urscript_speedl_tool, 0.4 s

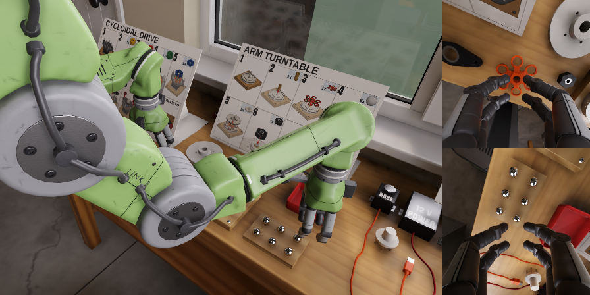R 212 538 433, 0 100 0, 20 0 98, 25, tips 18 -20 147, 18 20 146, -18 20 147, -18 -20 147. L -160 554 674, 0 100 0, 96 0 -28, 21, tips 18 18 147, 18 -18 146, -18 -18 146, -18 18 146. Base. Camera 1389, 3 62 79, 100 -4 0

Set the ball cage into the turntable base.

speedl(in_tool([0.000, 0.000, 0.000, 0.00, 0.00, 0.00]), a=5) # right
rq_move(206) # right
set_thumb([0.000, 0.000, 0.000]) # right
set_index([0.000, 0.000, 0.000]) # right
set_middle([0.000, 0.000, 0.000]) # right
set_ring([0.000, 0.000, 0.000]) # right
speedl(in_tool([0.002, 0.003, 0.021, 0.00, 0.00, 0.00]), a=5) # left
rq_move(213) # left
set_thumb([0.000, 0.000, 0.000]) # left
set_index([0.000, 0.000, 0.000]) # left
set_middle([0.000, 0.000, 0.000]) # left
set_ring([0.000, 0.000, 0.000]) # left
set_base([0.000, 0.000, 0.000])
